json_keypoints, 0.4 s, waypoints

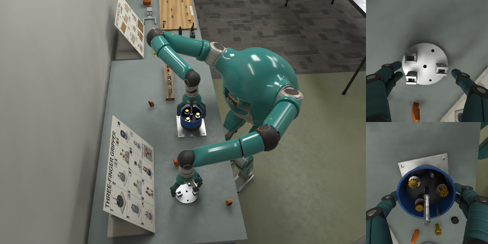R 372 -107 97, -1 0 -100, -72 70 1, 107, tips 0 -64 145, 12 59 147, -12 60 147. L 651 160 43, 0 0 -100, 97 -24 0, 101, tips 0 59 146, 12 -58 147, -12 -58 147. Base. Camera 1030 564 1153, -43 -48 -77, -75 66 0
{"right": {"points": [373.2, -108.0, 217.0, 417.4, -151.8, 96.3, 326.5, -63.0, 97.7], "thumb": [0.0, -64.4, 145.2], "index": [11.5, 59.4, 146.7], "middle": [-11.5, 60.2, 146.8]}, "left": {"points": [650.4, 160.8, 162.7, 709.0, 145.6, 42.9, 592.1, 175.0, 42.5], "thumb": [0.0, 59.5, 145.8], "index": [11.5, -58.4, 146.9], "middle": [-11.5, -58.1, 146.9]}, "base": [0.0, 0.0, 0.000]}

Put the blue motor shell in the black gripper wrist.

{"right": {"points": [373.4, -108.0, 216.3, 421.3, -155.6, 95.4, 322.5, -59.0, 97.2], "thumb": [0.0, -70.1, 145.2], "index": [11.5, 66.3, 146.7], "middle": [-11.5, 66.7, 146.8]}, "left": {"points": [649.3, 160.2, 147.3, 708.2, 144.9, 27.5, 591.1, 174.4, 27.1], "thumb": [0.0, 59.3, 145.7], "index": [11.5, -58.2, 146.7], "middle": [-11.5, -58.4, 146.8]}, "base": [-0.1, 0.0, 0.000]}
